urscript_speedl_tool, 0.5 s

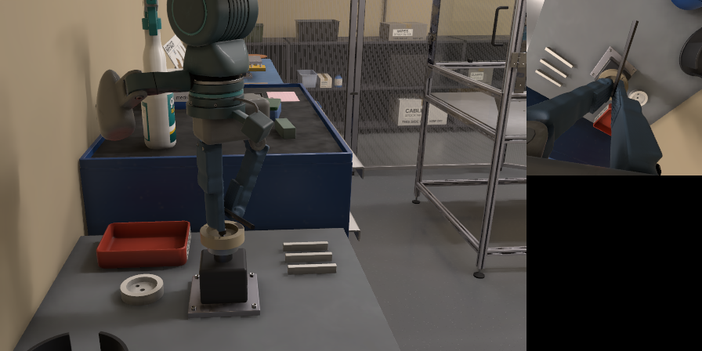R -54 274 607, 0 100 1, -90 0 -44, 4. Camera 392, 0 34 94, 100 0 0

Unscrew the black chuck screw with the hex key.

speedl(in_tool([0.002, -0.008, 0.000, 0.00, -0.01, -1.98]), a=5)
rq_move(255)
